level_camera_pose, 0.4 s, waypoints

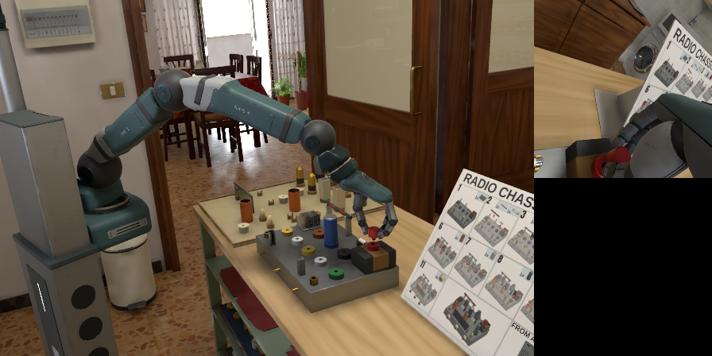R 197 466 980, 0 100 0, 92 0 -40, 16, tips 15 30 124, 21 60 125, 3 63 125. Base. Camera 1422, -3 32 95, 100 8 0
R549617495500600500592500460016t500500500i500500500m500500500 B500500500

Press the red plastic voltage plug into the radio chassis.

R549618496500600500592500460002t501517494i499490496m501494498
